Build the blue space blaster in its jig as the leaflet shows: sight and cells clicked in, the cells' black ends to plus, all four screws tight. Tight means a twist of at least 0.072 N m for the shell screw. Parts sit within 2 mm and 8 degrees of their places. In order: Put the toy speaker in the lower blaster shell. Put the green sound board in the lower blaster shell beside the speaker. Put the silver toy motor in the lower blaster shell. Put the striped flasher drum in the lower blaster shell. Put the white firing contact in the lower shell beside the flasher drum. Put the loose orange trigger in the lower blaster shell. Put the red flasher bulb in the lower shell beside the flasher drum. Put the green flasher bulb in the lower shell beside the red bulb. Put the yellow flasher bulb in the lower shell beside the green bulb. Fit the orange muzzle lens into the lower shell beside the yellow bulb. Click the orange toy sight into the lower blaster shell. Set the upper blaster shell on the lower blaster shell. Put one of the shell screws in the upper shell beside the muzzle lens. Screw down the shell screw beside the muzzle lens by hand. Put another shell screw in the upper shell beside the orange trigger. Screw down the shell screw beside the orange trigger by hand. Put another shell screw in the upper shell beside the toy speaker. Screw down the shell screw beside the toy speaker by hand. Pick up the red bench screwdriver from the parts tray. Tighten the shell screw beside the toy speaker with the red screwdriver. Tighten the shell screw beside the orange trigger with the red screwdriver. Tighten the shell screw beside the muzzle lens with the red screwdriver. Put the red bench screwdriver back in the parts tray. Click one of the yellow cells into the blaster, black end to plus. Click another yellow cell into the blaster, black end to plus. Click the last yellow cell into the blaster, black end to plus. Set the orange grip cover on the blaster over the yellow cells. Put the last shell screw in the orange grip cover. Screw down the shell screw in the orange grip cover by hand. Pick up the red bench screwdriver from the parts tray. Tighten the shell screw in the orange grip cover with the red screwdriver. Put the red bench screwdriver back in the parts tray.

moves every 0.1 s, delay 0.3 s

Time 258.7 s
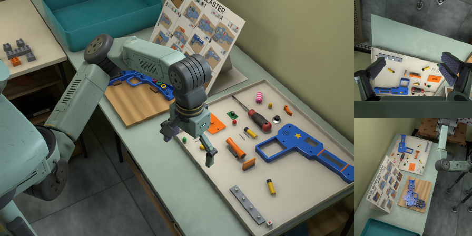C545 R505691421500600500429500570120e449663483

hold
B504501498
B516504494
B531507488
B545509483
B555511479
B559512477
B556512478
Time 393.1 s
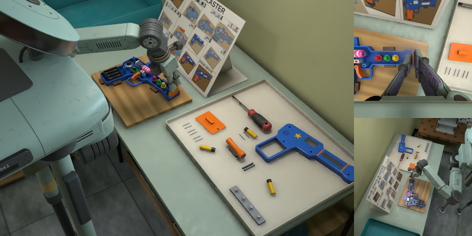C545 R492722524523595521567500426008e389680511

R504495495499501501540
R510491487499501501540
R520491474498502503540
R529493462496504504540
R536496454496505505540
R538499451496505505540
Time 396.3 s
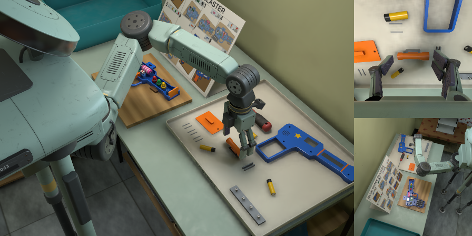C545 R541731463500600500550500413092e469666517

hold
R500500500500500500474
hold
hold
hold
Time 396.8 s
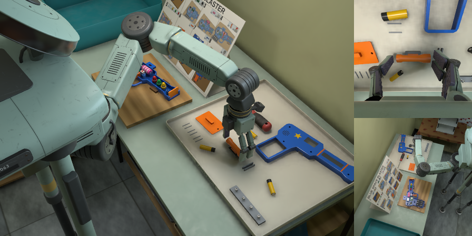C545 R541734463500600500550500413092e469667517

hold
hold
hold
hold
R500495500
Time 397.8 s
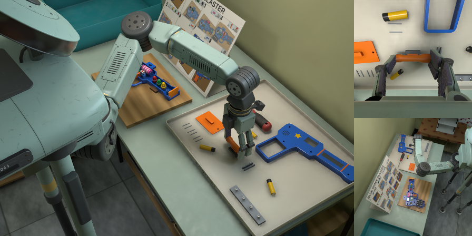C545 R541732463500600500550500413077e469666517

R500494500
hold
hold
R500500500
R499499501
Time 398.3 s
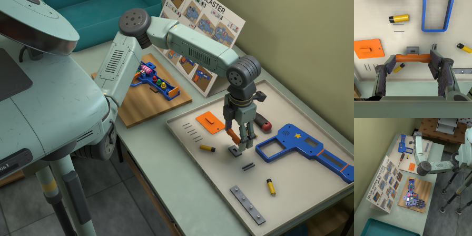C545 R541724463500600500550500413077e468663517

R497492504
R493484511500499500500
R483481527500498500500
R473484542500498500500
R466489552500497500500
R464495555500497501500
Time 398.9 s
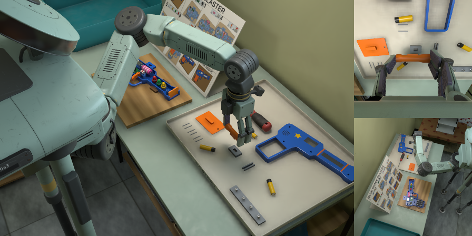C545 R539719466501600500551500414077e465662517

R464499555500497501500
R464500556500497501500e448515505
R464500555501497501500
R464500556501496501500
R465501555
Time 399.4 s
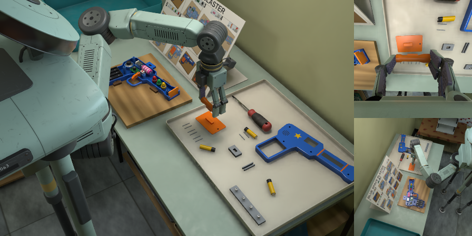C545 R522715490501600500555499416077e438665522

R464500557500497501500
R464501555500496501500e465504491
R464500555501496500500e467495487
R464500556501497500500e472494487
R463500557501497500500e479500491
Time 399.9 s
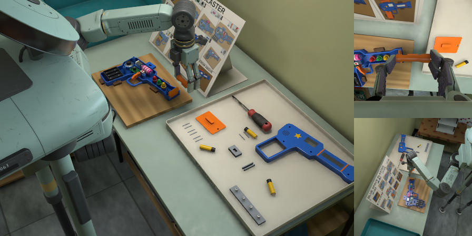C545 R501715522500600499560499420077e414671520

R464500556501497501500
R465501554501497501500
R469505549501497500500
R474511541501497500500
R481517530
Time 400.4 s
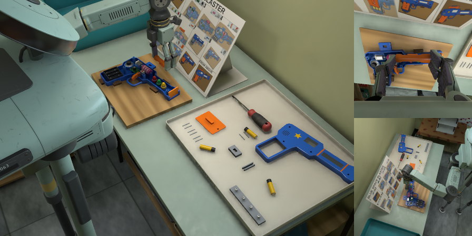C545 R481715551500600500564500423077e401671515

R489522519
R496521509
R499518503
R500511500
hold
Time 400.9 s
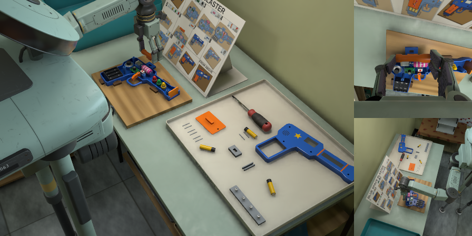C545 R470723567500600500567500426077e398676515

hold
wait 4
R500502500
R500504500
R500504500
R500503500
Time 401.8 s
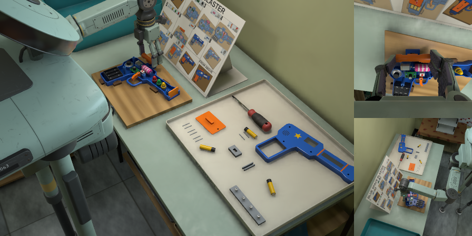C545 R470727567500600500567500426077e397679515

R500502500
R500502500
hold
R500501499
R501501500
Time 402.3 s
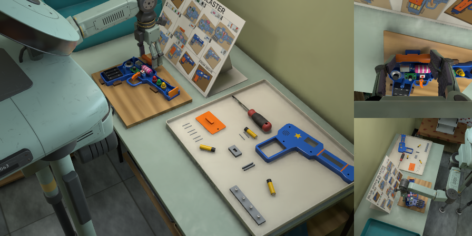C545 R470728568500600500567500426077e397679515

hold
hold
R500500501
hold
R500501501500499500500
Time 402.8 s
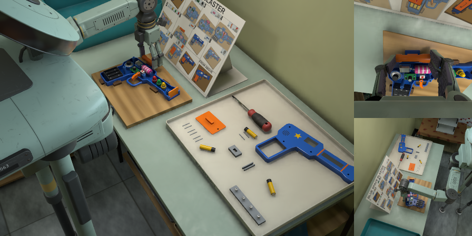C545 R470729567500600500567500426077e397680515

R500501501
R499501501500500500500
R500503500
R500505500
hold
hold
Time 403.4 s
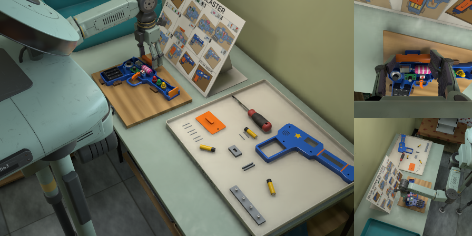C545 R470729568500600499567500426077e397680515

hold
R500501500
R500502501
hold
R500502501
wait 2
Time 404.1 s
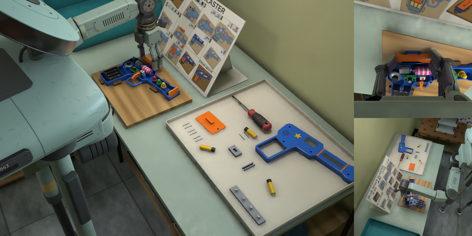C545 R470730567500600500567500426077e397680515

hold
R500501501
R500500501
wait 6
R500501501500500500514
R500501501500500500510
hold
hold
R500499500
R500492500
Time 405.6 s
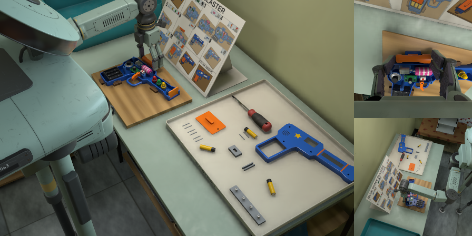C545 R469731568500600500567500426087e397680515

R501485500
R501482499
R500485499
R500491500
hold
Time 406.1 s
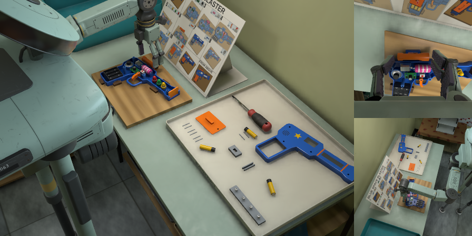C545 R470726568500600500567500426087e397679515

hold
hold
R504493496500502500468
R512487489500504500500
R526485476500508500500
R538489465500512501500
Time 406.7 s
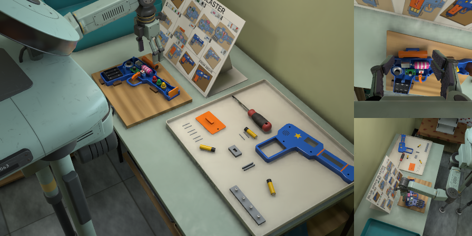C545 R470723568500600500567500426087e398677515

R547493458500515501500
R550496455499516500500
R548498456499516500500
R548499456500516500500e535500511
R550500456500517500500
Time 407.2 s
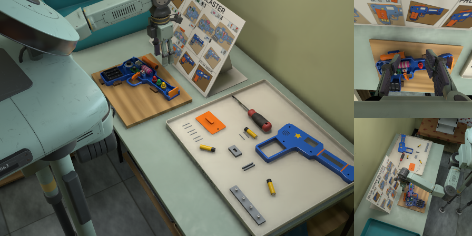C545 R485717554499600500554501416056e405673517

R550501456499517500500
R550500456499516500500
R550500455500516499500
R549500457500516499500
R550500456500517499500
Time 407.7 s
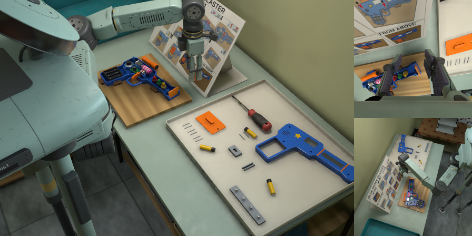C545 R512717531499600500526500403055e424671523

R551500457500517500500
R550500458500517500500
R551500457500517499500
R550501459500517499500
R551500459500517499500
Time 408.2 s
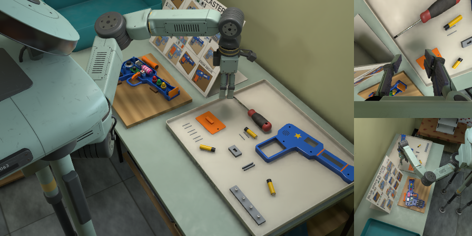C545 R539717509499600501496501400055e451670523

R552500458500517499500
R552500457500517499500
R551501458500517499500
R552501458500517498500
R551502459500517498500
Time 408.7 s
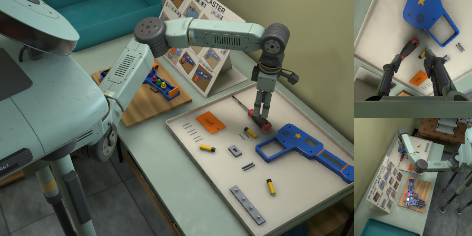C545 R566717487499600501465500406055e482670513

R550504459500517499500
R548508460500516499500
R540515467500513499500
R532519476500511498500
R521519486500507498500
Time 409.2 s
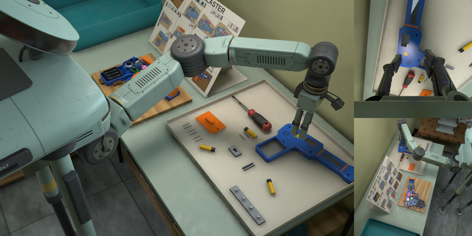C545 R594718465499600500438500422055e509672490

R510517494
R504511500
hold
hold
hold
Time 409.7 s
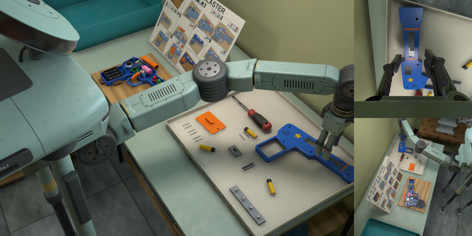C545 R608726453500600500426500433055e521678473

hold
R500500500
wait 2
R500506501
R500511502
R500515503
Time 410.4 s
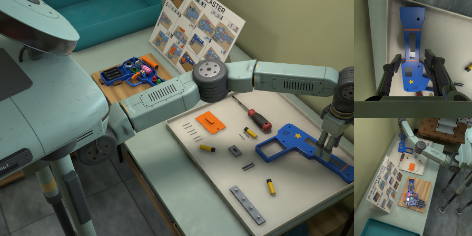C545 R608727453501600500426501433055e521678473

R500515501
R500514500
R500512500
R500508500
R500504500
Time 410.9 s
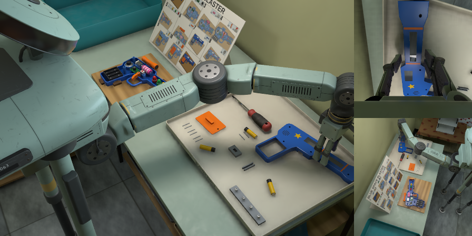C545 R608733454501600500426500433055e521681475

R500502500
hold
hold
R500499500500500501474
hold
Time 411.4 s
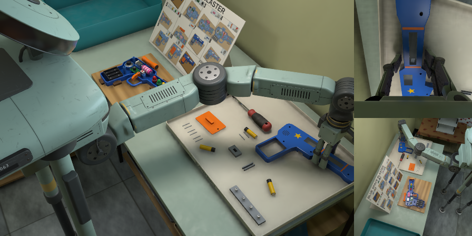C545 R608737454501600500426501433055e520683475

hold
hold
hold
hold
hold
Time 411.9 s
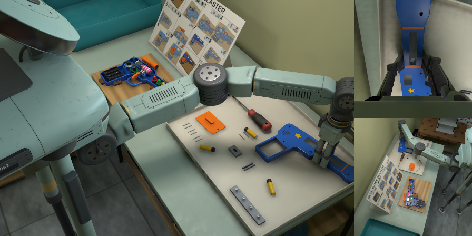C545 R608737454500600500426500433044e521683475

hold
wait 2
R500495500
R500488500
R500480500
R500477500
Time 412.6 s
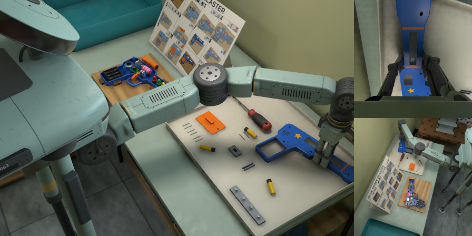C545 R608737454500600500426500433041e521683475

R500481500
R500487500
R500494500
hold
hold
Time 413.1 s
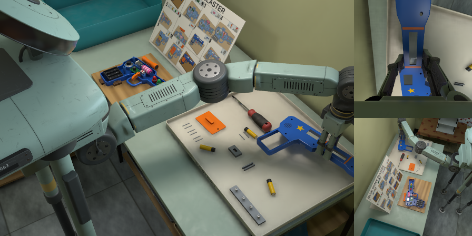C545 R608727454500600500426500433041e521678473

hold
R499490500
R498480501
R491470505499500498500
R481466510497499497500
R469472518495499496500
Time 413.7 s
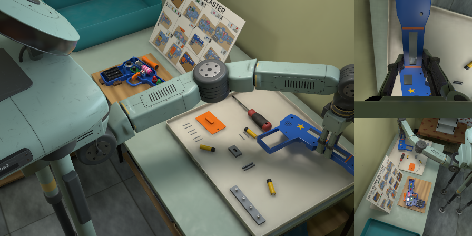C545 R608726454500600500426500433041e521677472

R460482522493498495500
R456491526493498495500e453505562
R455495527493498496500e453508554
R456498527493498497500
R455499529494498497500
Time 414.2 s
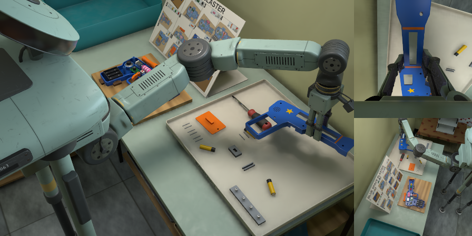C545 R597711460507600495427502432041e508670490

R458500531496499498500
R458500532498499499500
R458500533500499501500
R458500533501499503500
R459501532502499504500
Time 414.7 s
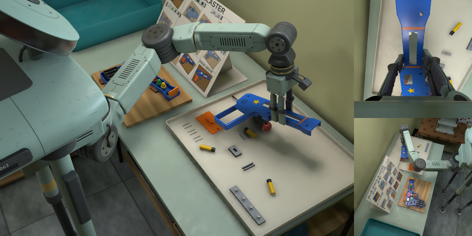C545 R574710474516598485430501429041e482674514

R458502533504500505500
R458502533505500506500
R457501532506500507500
R457501531506500507500e462484502
R456501531506501507500e461480499
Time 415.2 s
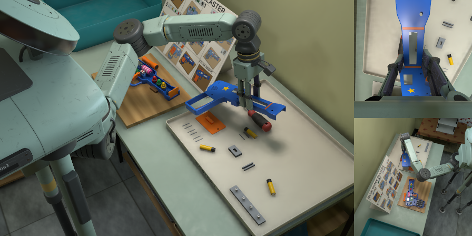C545 R551710491513599488431500428041e461675523

R455501531506501506500
R456501531505501506500
R457500531504501505500
R457499531504501505500e461490494
R458499530503501503500e459485490
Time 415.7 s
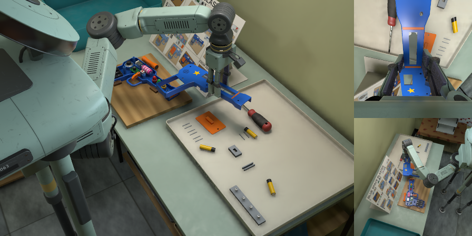C545 R528711507502600499430500429041e440670524

R458499530502501502500e459492490
R458499530501501501500
R458500530500501501500
R458501531499502500500e460502487
R459502529498502499500e462497484
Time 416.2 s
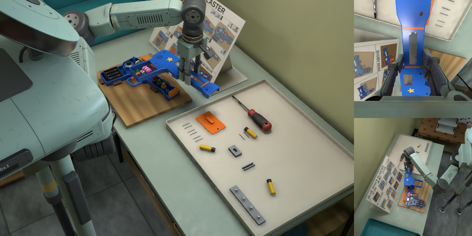C545 R505711522496600504428500430041e419666520

R462506526497501498500e466503486
R466512523497501498500e472512490
R475518518498501499500
R485521511499500499500
R492521506500500500500
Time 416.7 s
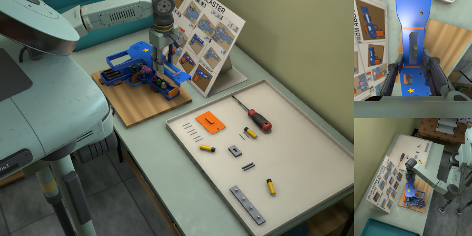C545 R483712537498600502427500432041e399668513

R497517502
R500509500
hold
R500500500
hold
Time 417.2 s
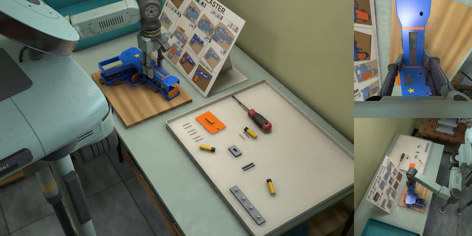C545 R475722543500600499426499433041e392675511

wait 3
R500503500
R500507500
R500509500
R500508500
R500506500
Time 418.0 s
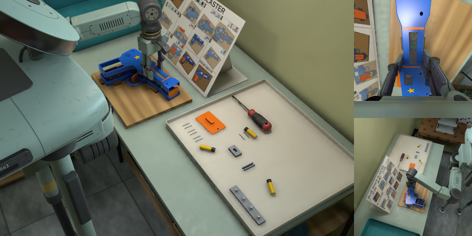C545 R475723543500600500426499433041e392676511

R500505500
R500504500
R499502500500499500500
R500501500
R500500499500500500500
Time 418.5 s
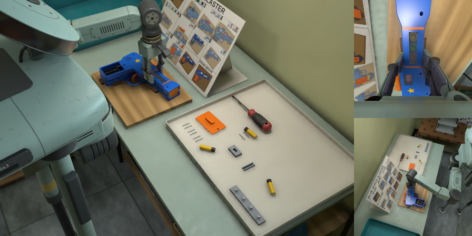C545 R475727543500600500426500433041e392678512

R501501499500501500500
hold
R500501501500501500500
hold
R499501500500500500500
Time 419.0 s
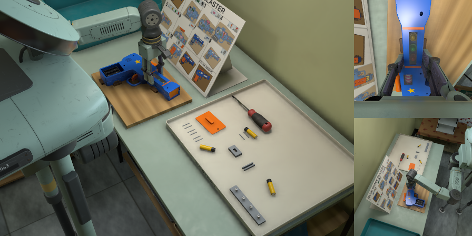C545 R475728542500600500426500433041e391678512

R500501500
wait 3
R500501500500500500515
R500501500500500500508
hold
hold
R500494500
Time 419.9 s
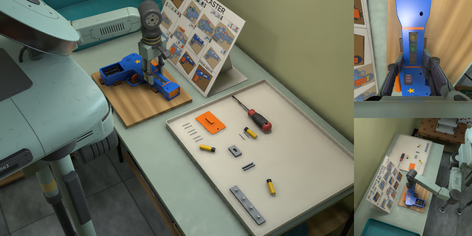C545 R475728543500600500426500433041e392678512

R500485500
R500479500
R500479500
R500485500
hold
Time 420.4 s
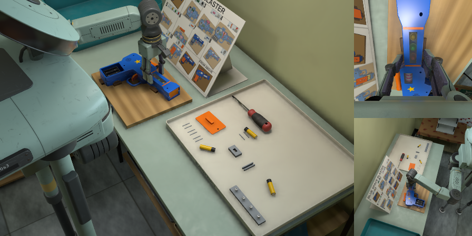C545 R475727543500600500426500433049e392677511

R500499500
hold
hold
R503495493500498500469
R508490485500496500500
R516489468500492500500
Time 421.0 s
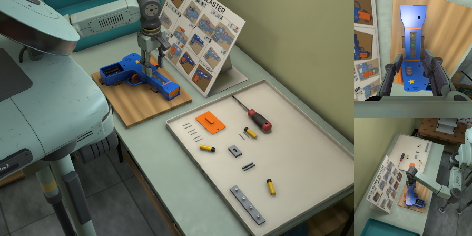C545 R475719543500600500426500433049e392674511

R523492454500488500500
R527496445500485500500
R528498443499485500500
R529499442499485499500
R529500441499484499500e528486507
